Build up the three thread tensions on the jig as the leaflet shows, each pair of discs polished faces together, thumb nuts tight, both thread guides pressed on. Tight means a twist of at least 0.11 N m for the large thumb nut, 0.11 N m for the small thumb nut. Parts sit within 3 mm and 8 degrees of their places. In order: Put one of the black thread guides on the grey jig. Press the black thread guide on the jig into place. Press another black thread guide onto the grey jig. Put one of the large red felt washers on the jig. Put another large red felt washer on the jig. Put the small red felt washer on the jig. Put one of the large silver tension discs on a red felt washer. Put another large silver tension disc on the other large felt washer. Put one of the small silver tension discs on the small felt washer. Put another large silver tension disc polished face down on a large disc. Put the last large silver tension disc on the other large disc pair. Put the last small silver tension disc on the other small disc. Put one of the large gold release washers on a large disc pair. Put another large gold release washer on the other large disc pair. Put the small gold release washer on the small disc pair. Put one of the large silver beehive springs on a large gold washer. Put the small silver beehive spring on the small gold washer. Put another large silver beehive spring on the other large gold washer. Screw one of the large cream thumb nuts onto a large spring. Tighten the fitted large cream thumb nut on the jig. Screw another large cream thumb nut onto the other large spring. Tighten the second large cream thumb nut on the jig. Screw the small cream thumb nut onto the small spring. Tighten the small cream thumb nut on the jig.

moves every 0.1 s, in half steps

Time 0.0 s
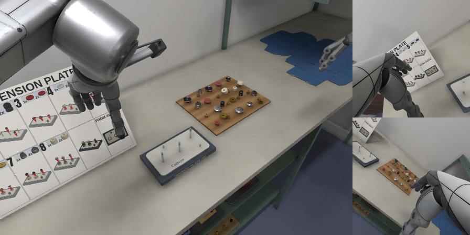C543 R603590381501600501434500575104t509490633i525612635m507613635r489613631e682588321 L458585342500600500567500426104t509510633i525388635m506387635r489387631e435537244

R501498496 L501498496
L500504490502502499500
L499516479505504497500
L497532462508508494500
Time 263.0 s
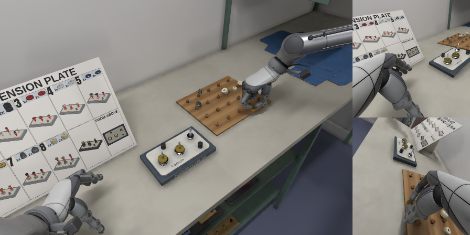C543 R558641410501600498401501486003t517537622i519564624m507548573r489544565e647553372 L446634320537589526531515406104t509510633i525388635m506387635r489387631e405571204

R457498473498508500500
R457496473498508500500
R455496475498508500500
R455496475498508500500
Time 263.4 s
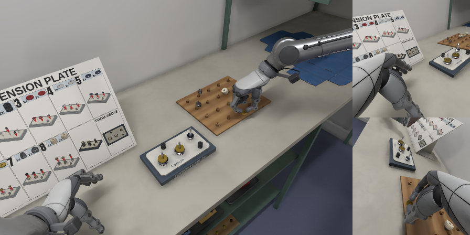C543 R548641405502600496400502492003t517537622i519564624m507548573r489544565e644556375 L446634320537589526531515406104t509510633i525388635m506387635r489387631e405571204

R455492475498508500500
R454488477500508500500e477510517
R456486477500508500500
R456482477500506500500
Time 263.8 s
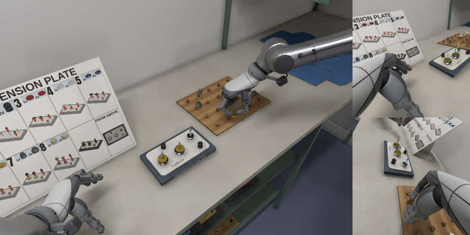C543 R539639400503600495400503498003t517537622i519564624m507548573r489544565e640558378 L446634320537589526531515406104t509510633i525388635m506387635r489387631e405571204

R460478476500506500500
R463474475502506500500
R465472475501506502500
R462472479500506502500
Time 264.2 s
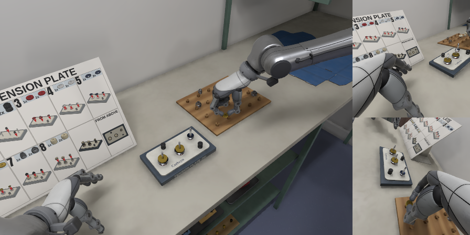C543 R532635396503600495400503502003t517537622i519564624m507548573r489544565e637559380 L446634320537589526531515406104t509510633i525388635m506387635r489387631e405571204

R459472480500508500500
R460472478500508500500
R460472478500506500500
R460476476500506500500
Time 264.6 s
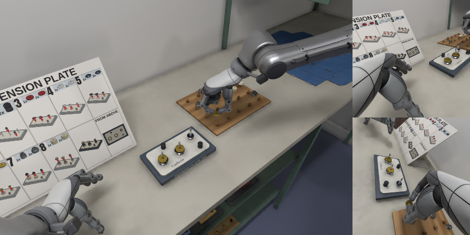C543 R522629392502600495400503507003t517537622i519564624m507548573r489544565e633561383 L446634320537589526531515406104t509510633i525388635m506387635r489387631e405571204

R460482478500506500500
R458488478
R457492475501504502500
R457494475501504502500
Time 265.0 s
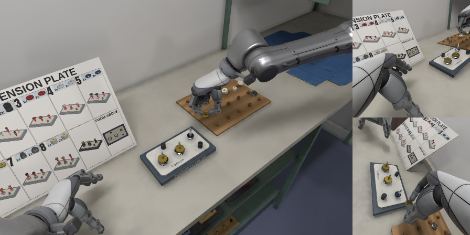C543 R513627388502600495401503511003t517537622i519564624m507548573r489544565e626565387 L446634320537589526531515406104t509510633i525388635m506387635r489387631e405571204

R459496474500504500500e457516518
R461498474500504500500
R464502477
R472508481500502500500
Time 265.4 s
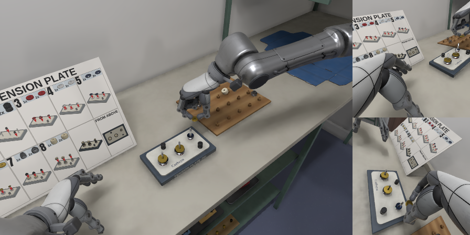C543 R506626383502600495401503513003t517537622i519564624m507548573r489544565e618568390 L445634320537589526531515406104t509510633i525388635m506387635r489387631e405571204

R482512488500502500500
R494514492
R500514498
R502512499
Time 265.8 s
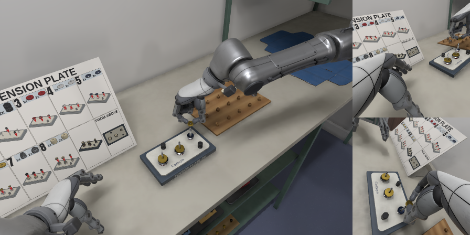C543 R502629381502600494401503514003t517537622i519564624m507548573r489544565e615572391 L445634320537589526531515406104t509510633i525388635m506387635r489387631e405571204

R502512499
R502510499
R502508499
R500506498
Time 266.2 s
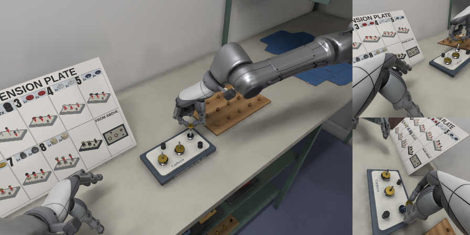C543 R503632381502600494401503514003t517537622i519564624m507548573r489544565e615573391 L445634320537589526531515406104t509510633i525388635m506387635r489387631e405571204

hold
R500500498
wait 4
R502500500
hold
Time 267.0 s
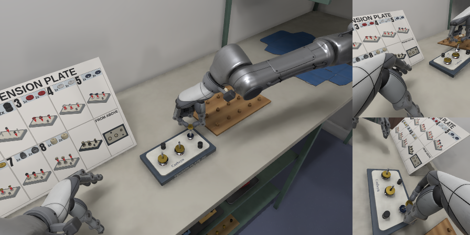C543 R502633381502600494401503514003t517537622i519564624m507548573r489544565e615574391 L445634320537589526531515406104t509510633i525388635m506387635r489387631e405571204

hold
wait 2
R500500498
R500502498
R500504498
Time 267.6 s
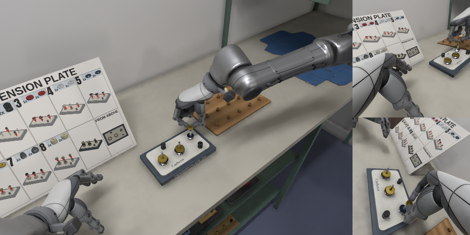C543 R502633381502600494401503514003t517537622i519564624m507548573r489544565e615574391 L445634320537589526531515406104t509510633i525388635m506387635r489387631e405571204

R500506500
R502508500
R502506500
R502504499
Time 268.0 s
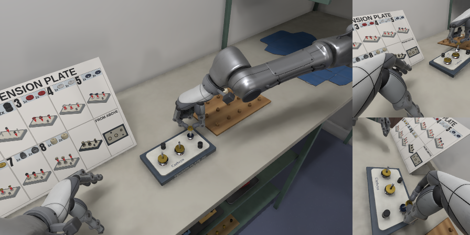C543 R502635382502600494401503514003t517537622i519564624m507548573r489544565e615575391 L445634320537589526531515406104t509510633i525388635m506387635r489387631e405571204

hold
R500502498
hold
hold
R502498499
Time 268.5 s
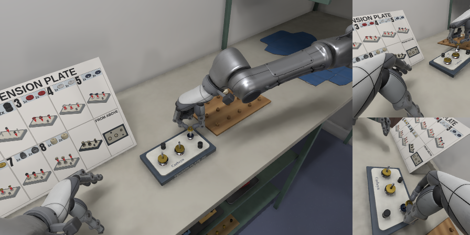C543 R502635382502600494401503514003t517537622i519564624m507548573r489544565e615575391 L445634320537589526531515406104t509510633i525388635m506387635r489387631e405571204

hold
hold
R502502499
R503508497
R503516497
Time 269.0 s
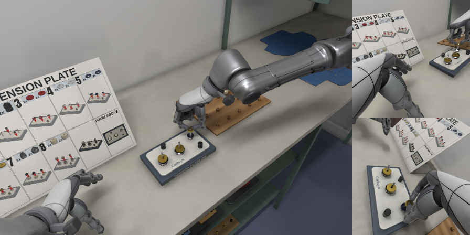C543 R503637382502600495401503514003t517537622i519564623m507548573r489544565e615576390 L446634320537589526531515406104t509510633i525388635m506387635r489387631e405571204

R503520497
R500520498
R500516498
R500510498
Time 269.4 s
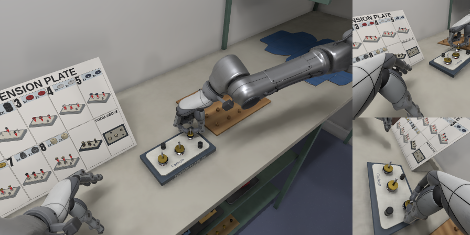C543 R503641382502600494401503514002t518537622i519564624m507548573r489544565e615579390 L445634320537589526531515406104t509510633i525388635m506387635r489387631e405571204

R500506498
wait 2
R502498499
hold
Ri500498500
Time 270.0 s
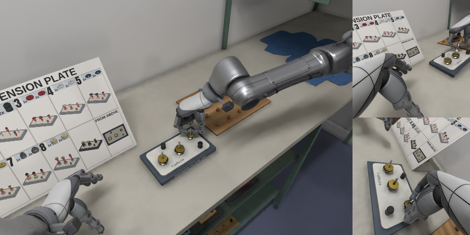C543 R503641382502600494401503514002t518537622i519564624m507548573r489544565e615579390 L445634320537589526531515406104t509510633i525388635m506387635r489387631e405571204

Rt500501500i500499500
Rt500499500i500501500
hold
Rt500498500i500502500
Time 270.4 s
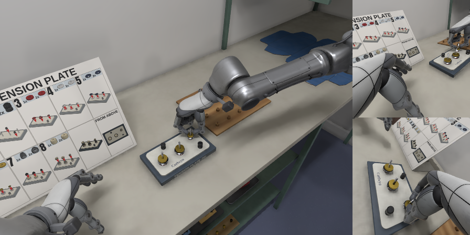C543 R503641382502600494401503514003t517537622i519565624m507548573r489544565e615579390 L445634320537589526531515406104t509510633i525388635m506387635r489387631e405571204

Rt499495500i499504500m500500502r500499503
Rt499493500i499507500m500499505r500499504
Rm499499506r500499505
hold
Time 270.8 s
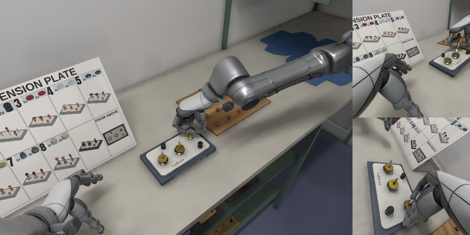C543 R503641382502600494401503514012t516531622i518571624m507547578r489543569e615579390 L445634320537589526531515406104t509510633i525388635m506387635r489387631e405571204

Rr500500502
Rm500500501
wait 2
R500482498
R500464498
